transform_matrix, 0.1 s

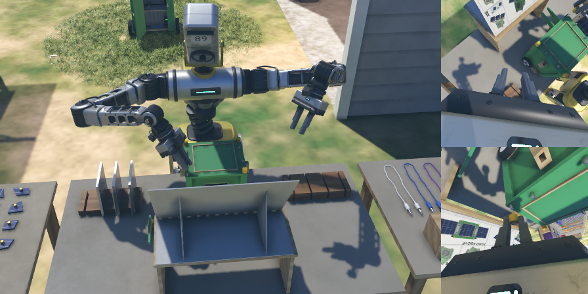R 436 -93 291, 29 50 -82, -86 50 0, 17. L 424 293 408, 29 -41 -86, -82 -57 0, 30. Base. Camera 1713 -99 1334, -79 8 -61, 10 100 0
right matrix: -0.415 -0.864 0.285 0.436 -0.708 0.503 0.495 -0.093 -0.571 0.003 -0.821 0.291; gripper: 0.017
left matrix: 0.494 -0.820 0.289 0.424 -0.709 -0.573 -0.412 0.293 0.503 -0.001 -0.864 0.408; gripper: 0.030
base: 0.000 0.000 0.000

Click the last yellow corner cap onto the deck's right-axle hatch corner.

right matrix: -0.413 -0.863 0.290 0.438 -0.705 0.505 0.497 -0.091 -0.576 0.001 -0.818 0.279; gripper: 0.007
left matrix: 0.494 -0.820 0.289 0.423 -0.709 -0.572 -0.412 0.293 0.503 -0.001 -0.864 0.408
